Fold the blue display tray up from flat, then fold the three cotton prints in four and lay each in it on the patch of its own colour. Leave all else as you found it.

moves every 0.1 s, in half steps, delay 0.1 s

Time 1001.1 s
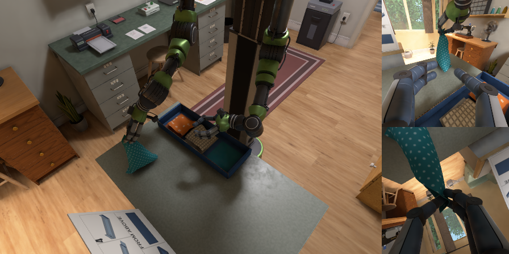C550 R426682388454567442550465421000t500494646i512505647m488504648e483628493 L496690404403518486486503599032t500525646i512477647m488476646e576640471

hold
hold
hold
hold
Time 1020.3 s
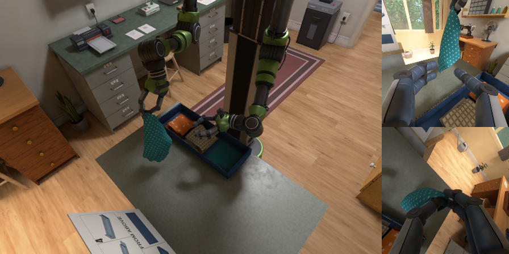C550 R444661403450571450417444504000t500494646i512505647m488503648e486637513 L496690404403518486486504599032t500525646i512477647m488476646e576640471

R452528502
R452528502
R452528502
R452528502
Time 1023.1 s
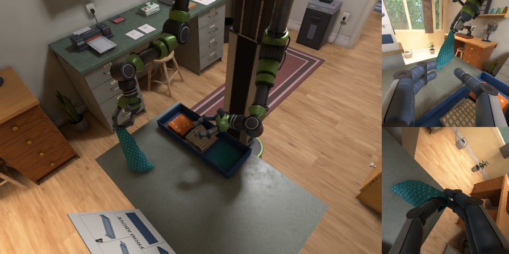C550 R415679402450571450417444504000t500494646i512505647m488503648e474632506 L496690404403518486486504599032t500525646i512477647m488476646e576640471

hold
hold
hold
hold
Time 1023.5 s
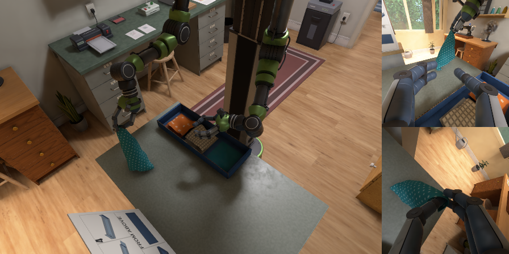C550 R415679402450571450417444504000t500494646i512505647m488503648e474632506 L496690404403518486486503599032t500525646i512477647m488476646e576640471

hold
hold
hold
hold
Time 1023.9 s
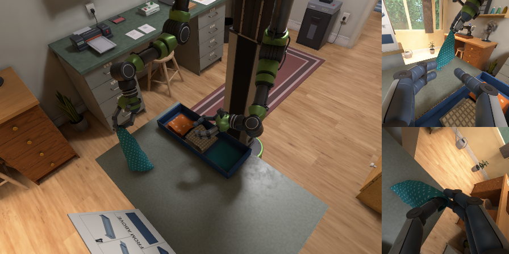C550 R415679402450571450417444504000t500494646i512505647m488503648e474632506 L496690404403518486486503599032t500525646i512477647m488476646e576640471

hold
hold
hold
hold
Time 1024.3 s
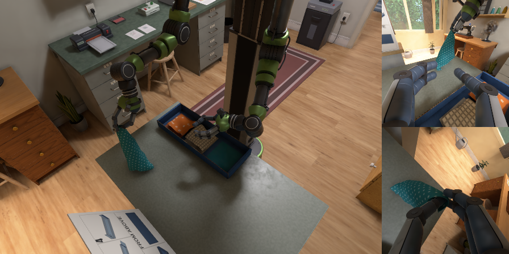C550 R415679402450571450417444504000t500494646i512505647m488503648e474632506 L496690404403518486486503599032t500525646i512477647m488476646e576640471

hold
hold
hold
hold
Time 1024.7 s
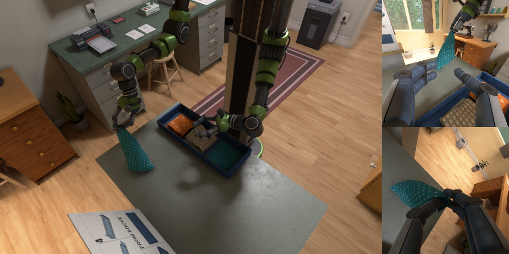C550 R415679402450571450417444504000t500494646i512505647m488503648e474632506 L496690404403518486486503599032t500525646i512477647m488476646e576640471

hold
hold
hold
hold
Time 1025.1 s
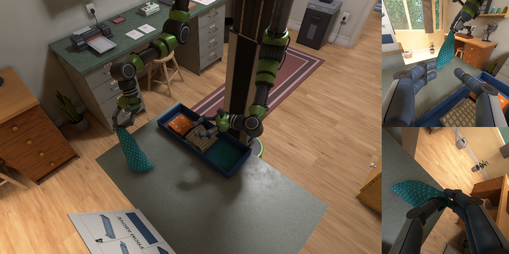C550 R415679402450571450417444504000t500494646i512505647m488503648e474632506 L496690404403518486486503599032t500525646i512477647m488476646e576640471

hold
hold
hold
hold
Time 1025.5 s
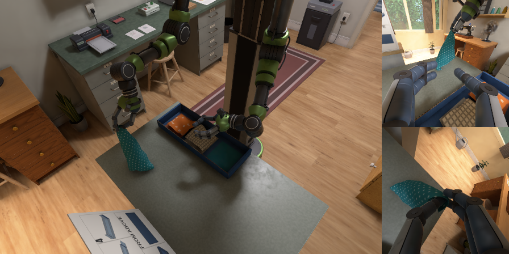C550 R415679402450571450417444504000t500494646i512505647m488503648e474632506 L496690404403518486486503599032t500525646i512477647m488476646e576640471

hold
hold
hold
hold
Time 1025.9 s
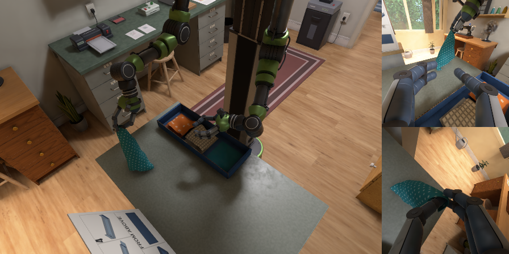C550 R415679402450571450417444504000t500494646i512505647m488503648e474632506 L496690404403518486486503599032t500525646i512477647m488476646e576640471

hold
hold
hold
hold
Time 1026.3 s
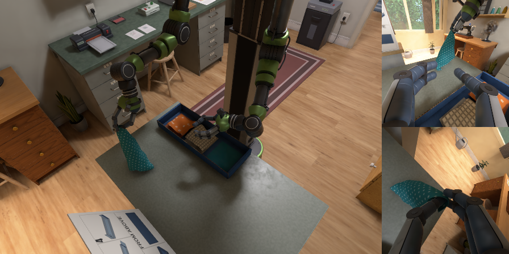C550 R415679402450571450417444504000t500494646i512505647m488503648e474632506 L496690404403518486486503599032t500525646i512477647m488476646e576640471

hold
hold
hold
hold
hold
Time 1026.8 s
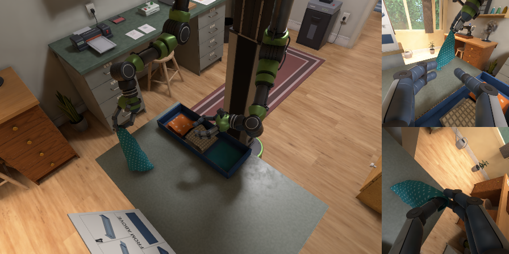C550 R415679402450571450417444504000t500494646i512505647m488503648e474632506 L496690404403518486486503599032t500525646i512477647m488476646e576640471

hold
hold
hold
hold
hold
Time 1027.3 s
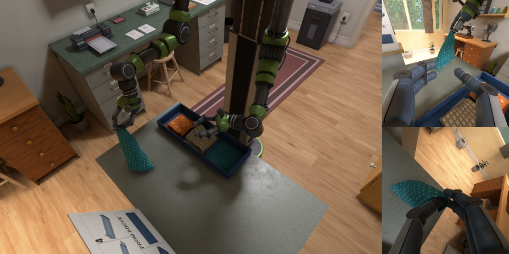C550 R415679402450571450417444504000t500494646i512505647m488503648e474632506 L496690404403518486486503599032t500525646i512477647m488476646e576640471

hold
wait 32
R498498501
R493486498500502500500
R486470493500506503500
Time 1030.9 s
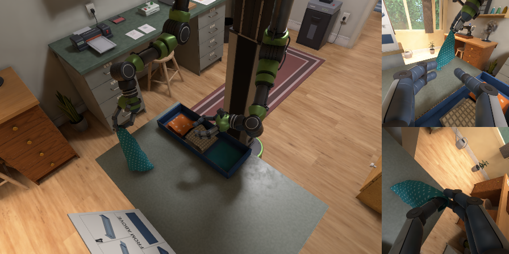C550 R415679402450571450417444504000t500494646i512505647m488503648e474632506 L496690404403518486486503599032t500525646i512477647m488476646e576640471

R481456490498508504500
R480450488498510504500
R478448487498512504500
R477450488498512504500
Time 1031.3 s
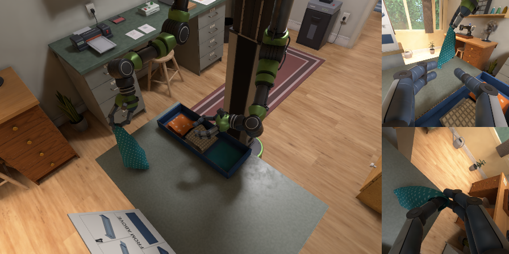C550 R412672400446569452419443508000t500494646i512505647m488503648e473630503 L496690404403518486486503599032t500525646i512477647m488476646e576640471

R477450488498512507500
R474450488498510507500
R471454488500512506500
R467456486500512506500
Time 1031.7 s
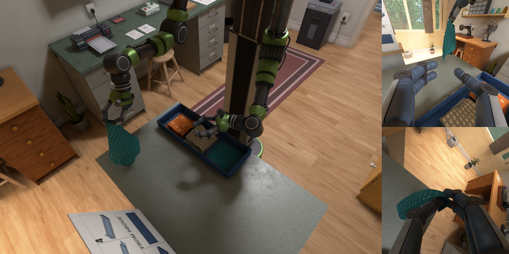C550 R407663397441567455422440514000t500494646i512505647m488503648e471629500 L496690404403518486486503599032t500525646i512477647m488476646e576640471

R466458484498512504500
R464460486500512506500
R464458486501514504500
R466462487501512504500
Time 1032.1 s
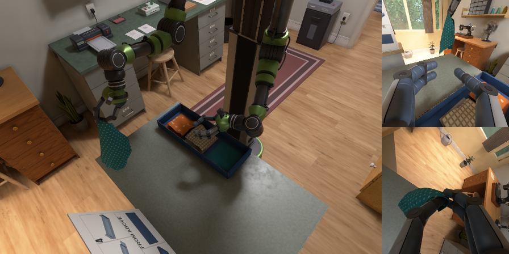C550 R402657395436565460424438519000t500494646i512505647m488503648e468625496 L496690404403518486486503599032t500525646i512477647m488476646e576640471

R475470492500510503500
hold
hold
hold
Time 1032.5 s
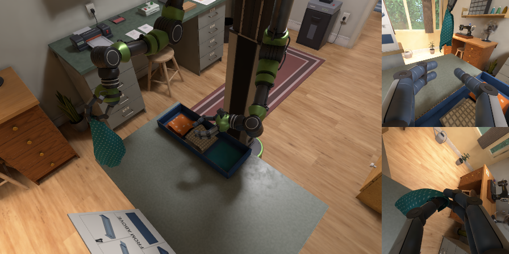C550 R399653393434565462426437523000t500494646i512505647m488503648e466623493 L496690404403518486486503599032t500525646i512477647m488476646e576640471

hold
R500502503
hold
hold
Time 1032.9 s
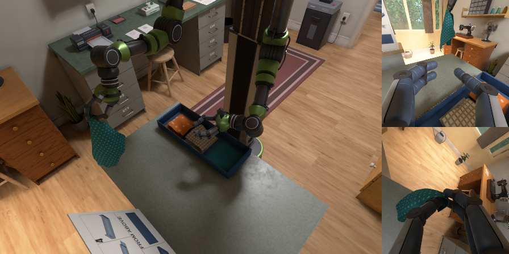C550 R399653393433564462426437523000t500494646i512505647m488503648e466623493 L496690404403518486486503599032t500525646i512477647m488476646e576640471

hold
hold
hold
hold
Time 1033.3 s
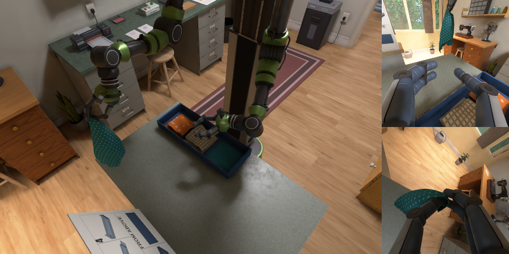C550 R399653393433564462426437523000t500494646i512505647m488503648e466623493 L496690404403518486486503599032t500525646i512477647m488476646e576640471

hold
hold
hold
hold
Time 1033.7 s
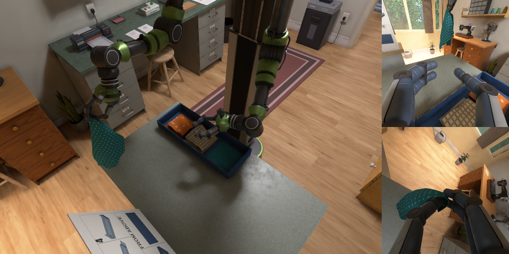C550 R399653393433564462426437523000t500494646i512505647m488503648e466623493 L496690404403518486486503599032t500525646i512477647m488476646e576640471

hold
hold
hold
hold
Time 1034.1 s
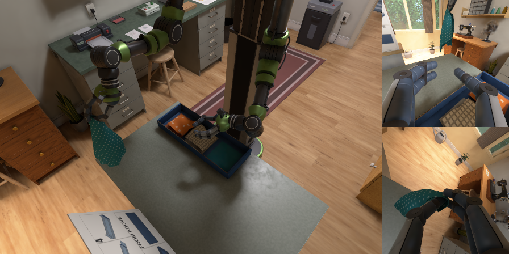C550 R399653393433564462426437523000t500494646i512505647m488503648e466623493 L496690404403518486486503599032t500525646i512477647m488476646e576640471

hold
hold
hold
hold
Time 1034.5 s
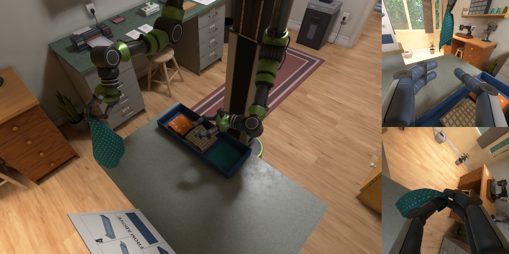C550 R399653393433564462426437523000t500494646i512505647m488503648e466623493 L496690404403518486486503599032t500525646i512477647m488476646e576640471

hold
hold
hold
hold
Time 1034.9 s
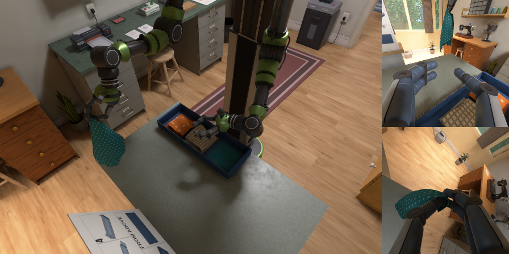C550 R399653393433564462426437523000t500494646i512505647m488503648e466623493 L496690404403518486486503599032t500525646i512477647m488476646e576640471

hold
hold
hold
hold
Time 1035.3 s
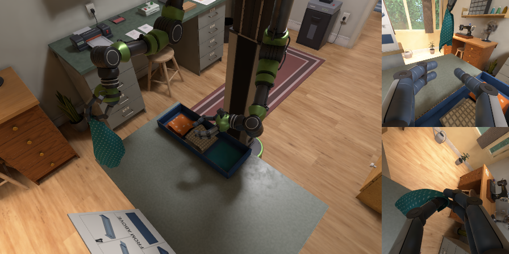C550 R399653393433564462426437523000t500494646i512505647m488503648e466623493 L496690404403518486486503599032t500525646i512477647m488476646e576640471

hold
hold
hold
hold
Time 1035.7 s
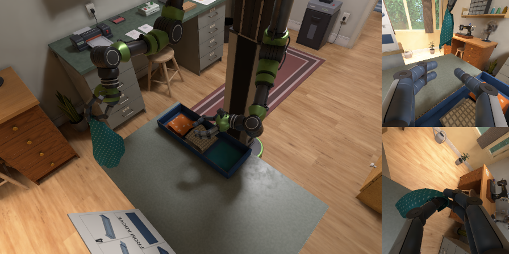C550 R399653393433564462426437523000t500494646i512505647m488503648e466623493 L496690404403518486486503599032t500525646i512477647m488476646e576640471

hold
hold
hold
hold
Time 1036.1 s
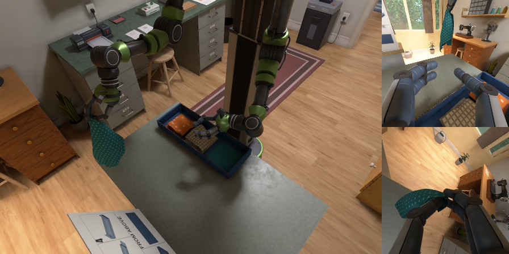C550 R399653393433564462426437523000t500494646i512505647m488503648e466623493 L496690404403518486486503599032t500525646i512477647m488476646e576640471

hold
hold
hold
hold
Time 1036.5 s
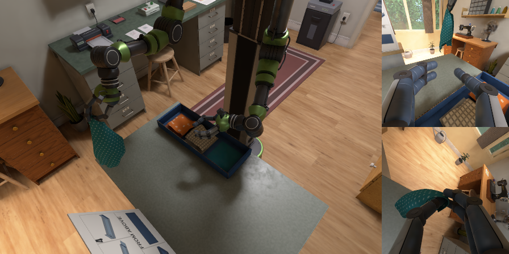C550 R399653393433564462426437523000t500494646i512505647m488503648e466623493 L496690404403518486486503599032t500525646i512477647m488476646e576640471

hold
hold
hold
hold
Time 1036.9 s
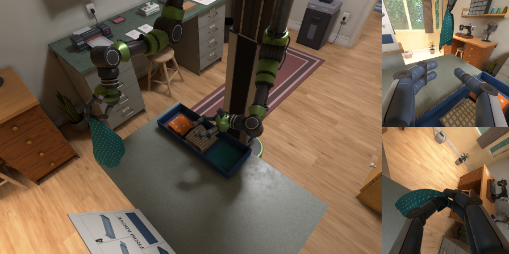C550 R399653393433564462426437523000t500494646i512505647m488503648e466623493 L496690404403518486486503599032t500525646i512477647m488476646e576640471

hold
hold
hold
hold
